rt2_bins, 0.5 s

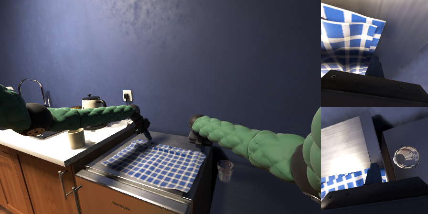R 983 -55 153, 47 -2 -88, -5 -100 0, 0. L 1007 288 155, 24 -38 -89, 97 0 26, 0. Camera 187 -204 591, 87 43 -24, 43 -90 -4

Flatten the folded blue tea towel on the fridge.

0 129 129 127 128 128 128 255 128 129 128 128 128 128 252
